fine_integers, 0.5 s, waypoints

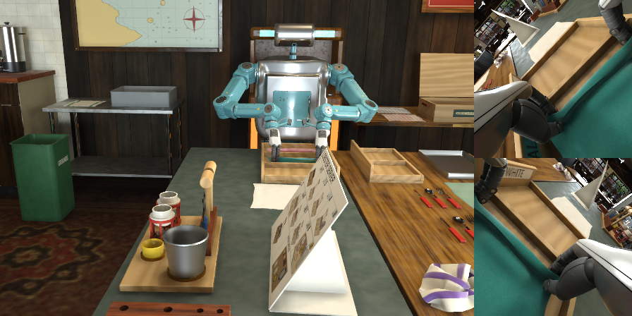R 557 -91 32, -8 -1 -100, 100 5 -8, 0, tips 14 40 123, 21 53 125, 4 54 124. L 556 103 31, -9 1 -100, -100 5 9, 0, tips 16 -40 123, 21 -53 125, 4 -53 124. Base. Camera 2457 -152 601, -96 -6 -28, -6 100 1
55657,-9098,3177,-21204,-22393,950,0,1423,4037,12309,2069,5272,12482,422,5354,12436,55610,10264,3149,21240,-22336,-972,0,1581,-3967,12279,2088,-5350,12451,389,-5309,12366,0,0,0

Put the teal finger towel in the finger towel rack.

55378,-9090,3195,-21204,-22395,952,2480,1527,2578,12457,2098,6692,12556,415,6748,12502,55247,10241,3160,21236,-22338,-968,2410,1482,-2673,12452,2106,-6700,12517,382,-6674,12509,0,-1,0
